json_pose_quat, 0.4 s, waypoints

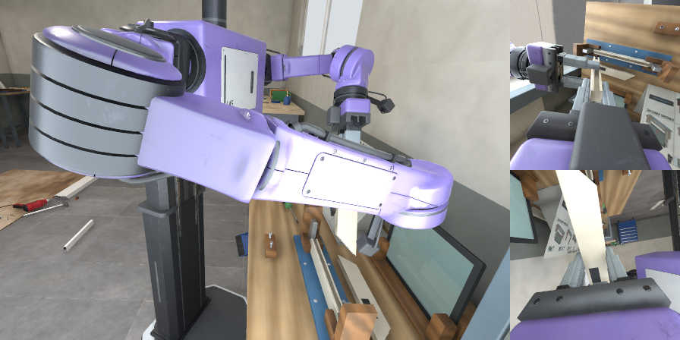R 432 -90 278, -34 84 -42, -93 -37 0, 39. L 419 -63 329, 16 -39 -91, -34 84 -42, 22. Base. Camera 429 -604 496, -35 86 -37, 92 40 5
{"right": {"position": [0.432, -0.090, 0.278], "rotation": [0.301, -0.700, 0.472, 0.444], "gripper": 0.039}, "left": {"position": [0.419, -0.063, 0.329], "rotation": [0.041, -0.185, 0.959, -0.212], "gripper": 0.022}, "base": [0.000, 0.000, 0.000]}

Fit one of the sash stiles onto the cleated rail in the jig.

{"right": {"rotation": [0.301, -0.699, 0.472, 0.445], "gripper": 0.070}, "left": {"rotation": [0.041, -0.186, 0.958, -0.213], "gripper": 0.001}, "base": [0.000, 0.000, 0.001]}
